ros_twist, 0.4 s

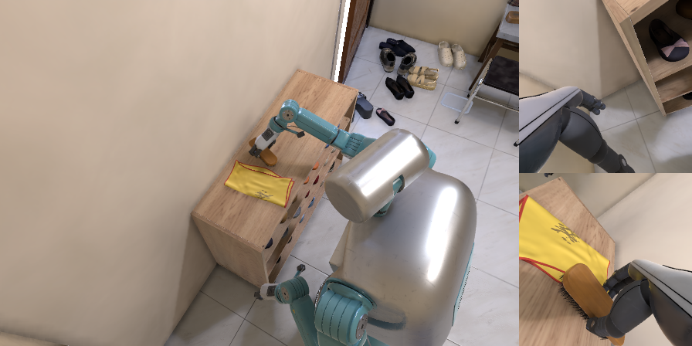R 649 -248 688, 26 -8 -96, 37 93 2, 43, tips 15 16 124, 21 73 125, 4 74 125. L 342 191 543, -19 -7 -98, -92 -33 20, 96, tips 15 12 123, 21 -106 124, 4 -106 125. Camera 169 425 1853, 32 -42 -85, -86 -51 -7

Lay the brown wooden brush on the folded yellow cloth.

right_twist: {linear: {x: -0.056, y: 0.144, z: 0.001}, angular: {x: 0.00, y: 0.02, z: 0.66}}
right_gripper: {position: 0.028}
right_thumb: {thumb_x: 0.000, thumb_y: 0.000, thumb_z: 0.000}
right_index: {index_x: 0.000, index_y: 0.000, index_z: 0.000}
right_middle: {middle_x: 0.000, middle_y: 0.000, middle_z: 0.000}
left_twist: {linear: {x: 0.000, y: 0.000, z: 0.000}, angular: {x: 0.00, y: 0.00, z: 0.00}}
left_gripper: {position: 0.096}
left_thumb: {thumb_x: 0.000, thumb_y: 0.000, thumb_z: 0.000}
left_index: {index_x: 0.000, index_y: 0.000, index_z: 0.000}
left_middle: {middle_x: 0.000, middle_y: 0.000, middle_z: 0.000}
